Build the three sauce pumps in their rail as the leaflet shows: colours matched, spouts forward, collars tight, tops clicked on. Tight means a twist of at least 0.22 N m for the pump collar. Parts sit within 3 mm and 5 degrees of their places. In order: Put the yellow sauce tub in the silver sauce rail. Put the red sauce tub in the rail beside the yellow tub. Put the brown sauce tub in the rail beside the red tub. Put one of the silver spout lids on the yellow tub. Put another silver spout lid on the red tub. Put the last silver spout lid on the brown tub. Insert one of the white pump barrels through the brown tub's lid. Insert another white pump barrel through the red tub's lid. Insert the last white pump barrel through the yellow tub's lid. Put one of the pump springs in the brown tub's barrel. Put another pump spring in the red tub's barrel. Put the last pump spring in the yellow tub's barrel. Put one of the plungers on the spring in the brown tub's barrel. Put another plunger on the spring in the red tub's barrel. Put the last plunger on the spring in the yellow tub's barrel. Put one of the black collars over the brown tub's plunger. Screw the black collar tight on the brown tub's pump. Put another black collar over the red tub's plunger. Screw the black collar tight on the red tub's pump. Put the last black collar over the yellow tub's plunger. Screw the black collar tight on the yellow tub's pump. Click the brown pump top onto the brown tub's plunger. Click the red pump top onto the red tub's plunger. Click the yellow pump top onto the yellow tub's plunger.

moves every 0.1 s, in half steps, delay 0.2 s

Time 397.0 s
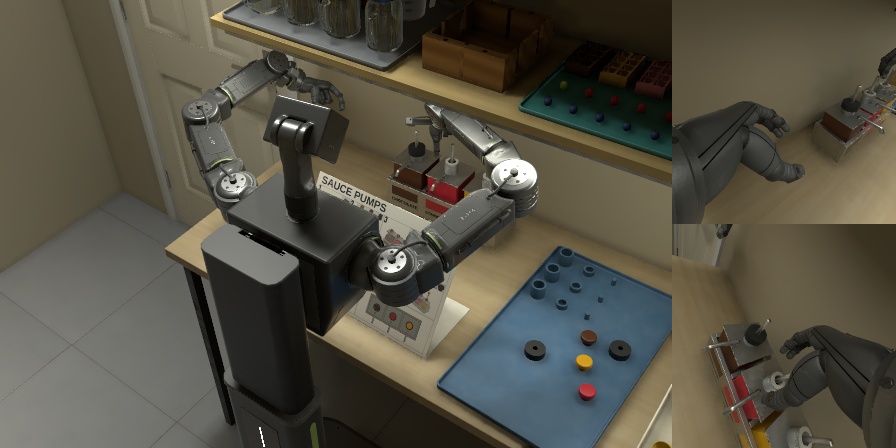C541 R546776643500600502512498599059t512503604i520575606m505575605r492534555l482533550e575739550 L479781700539576448420500440049t513492604i520430606m505430606r492466555l482467550e400752648

R558514397497506499500
R557520399
R560528400498502501500
R561536402
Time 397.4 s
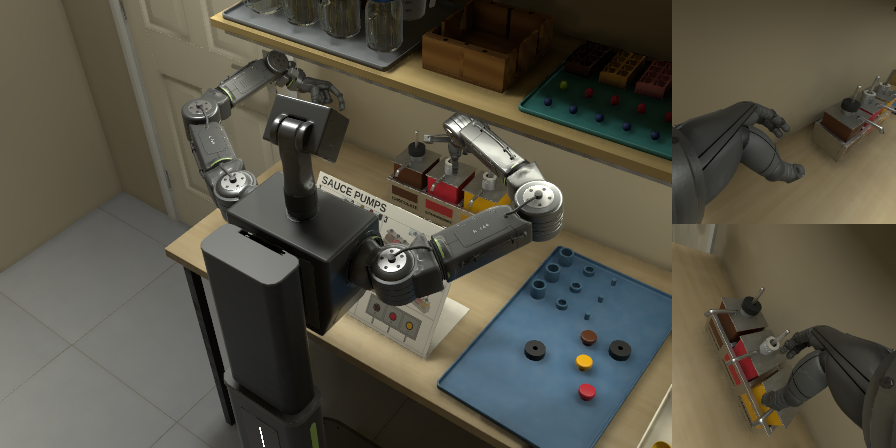C541 R556778626500600502517498599059t512503604i520575606m505575605r492534555l482533550e583740533 L479781700539576448420500440049t513492604i520430606m505430606r492466555l482467550e400751648

R562540404
R560542405
R560540405497500499500
R558540406
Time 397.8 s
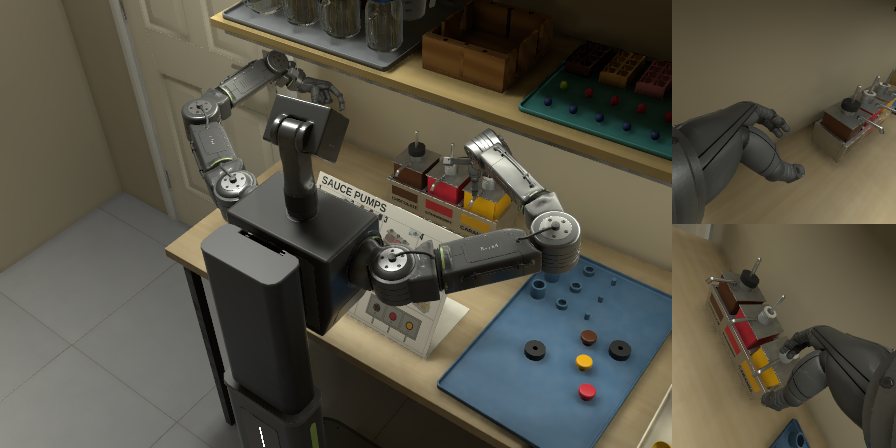C541 R566783610500600502518498598059t512503604i520575606m505575605r492534555l482533550e587746515 L479781700539576448420500440049t513492604i520430606m505430606r492466555l482467550e400751649

R557540407
R555540408
R555540408
R557540407
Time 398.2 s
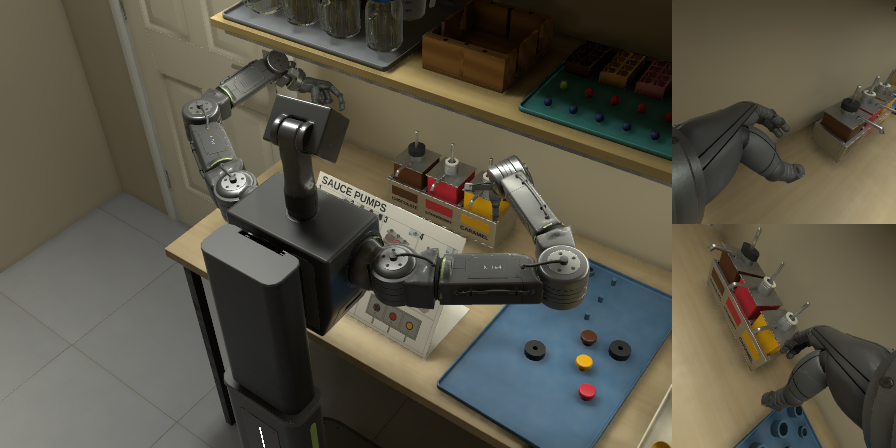C541 R576790595500600501518499598059t512503604i520575606m505575605r492534555l482533550e586751497 L479781700539576448420500440049t513492604i520430606m505430606r492466555l482467550e400751649

R558540406
R552540402
R537542402
R521544397
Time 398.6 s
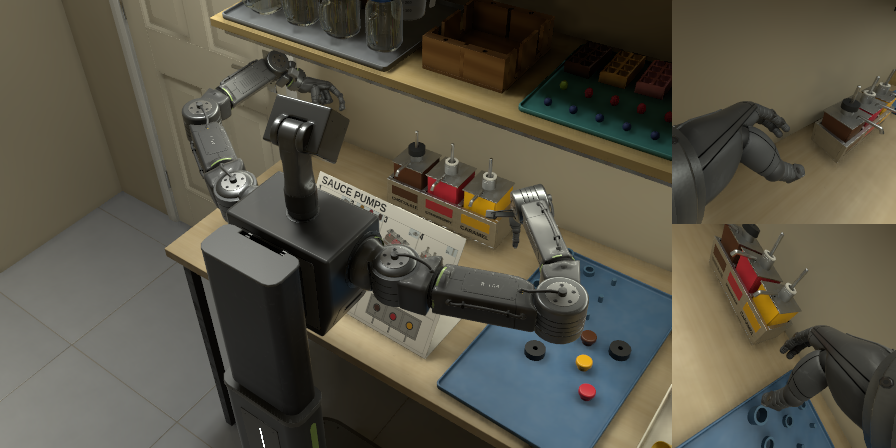C541 R586797580500600501518499598059t512503604i520575606m505575605r492534555l482533550e581754481 L479781700539576448420500440049t513492604i520430606m505430606r492466555l482467550e400751649

R507546396e444512417
R497546395e438514418 Le502506503
R496544394
R494544395
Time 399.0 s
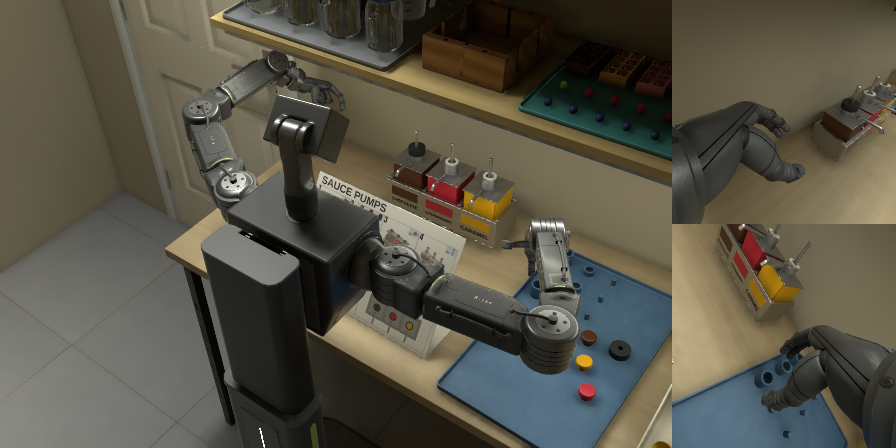C541 R591804563500600501518499598059t512503604i520575606m505575605r492534555l482533550e573756466 L479781700539577448420500440049t513492604i520430606m505430606r492466555l482467550e400751649

R495548392
R495550392
R498552394
R497556411
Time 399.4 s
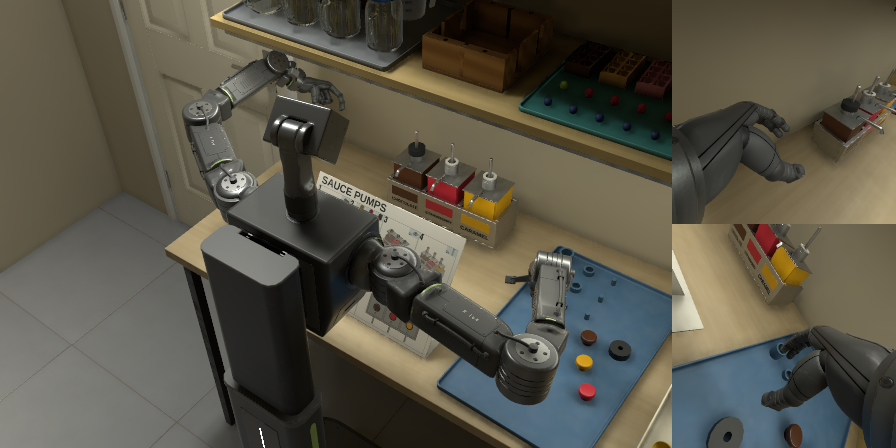C541 R590812545500600501518499598059t512503604i520575606m505575605r492534555l482533550e560758453 L479781700539576448420500440049t513492604i520430606m505430606r492466555l482467550e400752649

R497564439e467506480
R496564465
R498556485
R499540494
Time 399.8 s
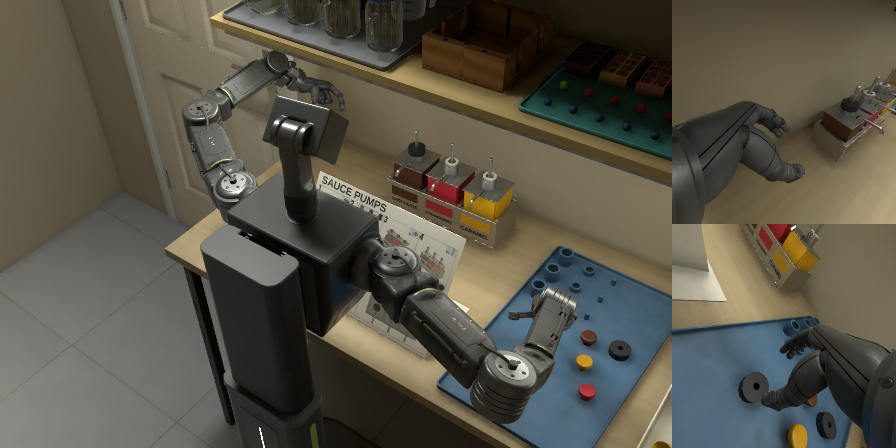C541 R590822530500600501518499598059t512503604i520575606m505575605r492534555l482533550e550758446 L479781700539577449420500440049t513492604i520430606m505430606r492466555l482467550e400752649

hold
R497508499
hold
hold
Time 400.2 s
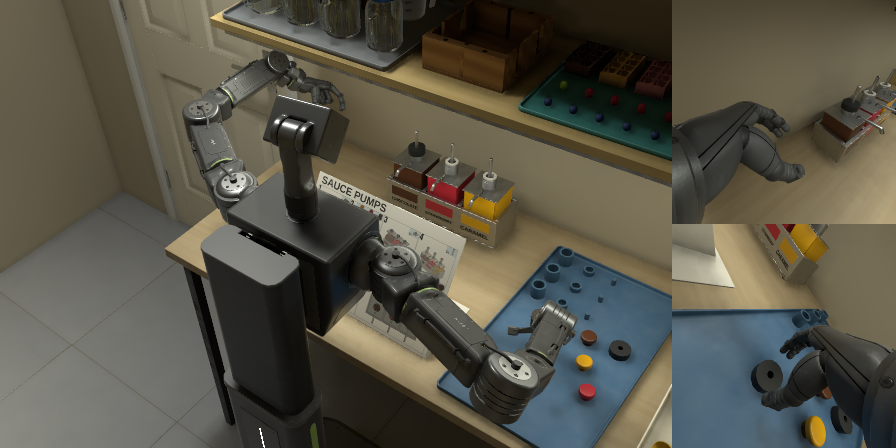C541 R590830528500600500518500598059t512503604i520575606m505575605r492534555l482533550e551758446 L479781700539577449420500440049t513492604i520430606m505430606r492466555l482467550e400752649

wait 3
R500498500
R498498501
hold
hold
R500500500
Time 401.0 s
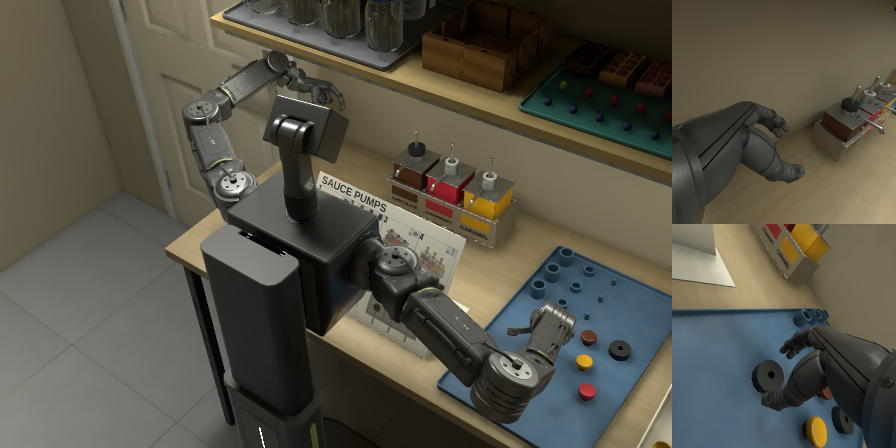C541 R590830528500600500518500598059t512503604i520575606m505575605r492534555l482533550e551758446 L479781700539577449420500440049t513492604i520430606m505430606r492466555l482467550e400752649

hold
hold
R500506500
R502514499
R502524499
